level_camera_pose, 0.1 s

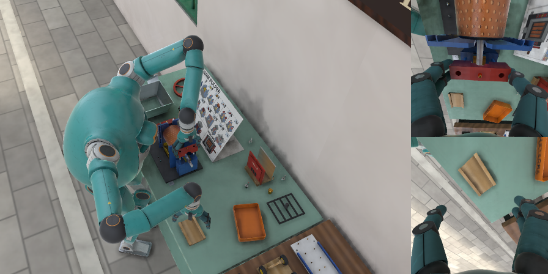R -3 1408 705, 1 100 1, 99 0 -12, 123, tips 0 -70 145, 12 69 147, -12 69 147. L -33 1404 1069, 0 100 0, 89 0 46, 94, tips 0 57 146, 12 -54 147, -12 -54 147. Base. Camera 1581, 3 77 63, 100 -4 0
R499852426501600501599500488123t500500500i500500500m500500500 L492851517500600500589500546094t500500500i500500500m500500500 B500500500

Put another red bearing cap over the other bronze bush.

R499852426500600501599500488122i500499500m500499500 L492851517500600500589500546079t500474500i500521500m500521500
